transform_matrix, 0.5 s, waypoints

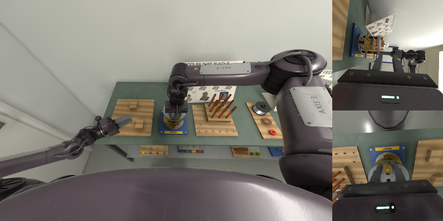R 448 -49 1017, 0 0 -100, -1 100 0, 35. L 415 198 1051, 48 -88 0, 0 0 100, 28. Base. Head 0 56. Camera 126 2 1562, 56 0 -83, 0 -100 0
right matrix: -1.000 -0.007 -0.004 0.448 -0.007 1.000 -0.001 -0.049 0.005 -0.001 -1.000 1.017; gripper: 0.035
left matrix: 0.876 0.001 0.482 0.415 0.482 0.004 -0.876 0.198 -0.003 1.000 0.003 1.051; gripper: 0.028
base: 0.000 0.000 0.000
head: -0.002 0.978

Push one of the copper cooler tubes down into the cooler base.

right matrix: -0.992 -0.129 -0.009 0.452 -0.129 0.992 -0.003 -0.068 0.010 -0.001 -1.000 1.046
left matrix: 0.876 0.001 0.482 0.415 0.482 0.003 -0.876 0.198 -0.002 1.000 0.002 1.051
